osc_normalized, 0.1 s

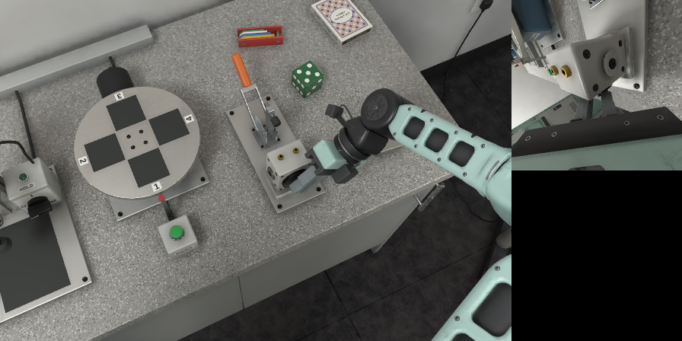R 656 56 64, -49 49 -72, 52 -51 -69, 15. Camera 292 11 949, 38 14 -91, 34 -94 0

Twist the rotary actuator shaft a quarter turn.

[0.002, -0.001, -0.003, 0.053, 0.057, 0.002, 1.00]
